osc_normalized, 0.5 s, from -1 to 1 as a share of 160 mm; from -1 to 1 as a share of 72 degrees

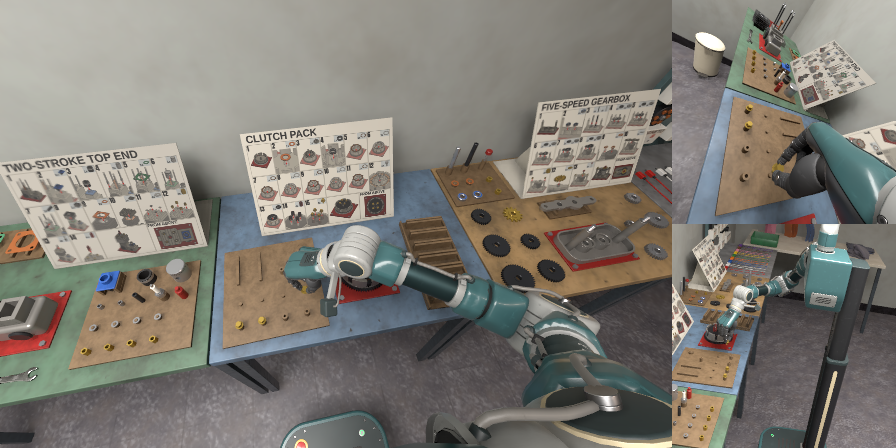R 415 2 911, 2 4 -100, 48 88 4, 1, tips 16 35 125, 16 57 126, 6 44 66, -10 42 58, -21 40 53. Base. Head -11 53. Camera 126 -18 1527, 59 -11 -80, -19 -98 0

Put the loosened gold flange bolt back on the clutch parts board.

[-0.154, 0.328, -0.275, 0.017, 0.000, -0.370, 1.00, 0.000, 0.000, 0.000, 0.000, 0.000, 0.000, 0.000, 0.000, 0.000, 0.000, 0.000, 0.000, 0.000, 0.000, 0.000, 0.000, 0.000, 0.000, 0.000, 0.000]
